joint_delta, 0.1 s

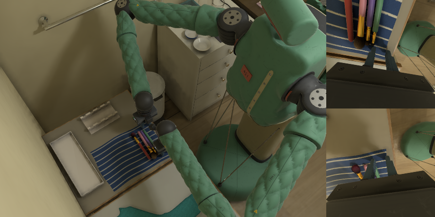R joints 73 60 -96 130 -110 80 -18, 551 -237 823, 0 0 -100, -100 -1 0, 28. L joints 74 25 -96 119 70 -86 6, 548 -62 823, 0 0 -100, -100 -1 0, 28. Torso joints 677. Base. Camera 908 455 2224, -29 -44 -85, -84 55 0

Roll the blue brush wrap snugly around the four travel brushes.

R496499499496496497498501 L497500498497496502498500 B500500500
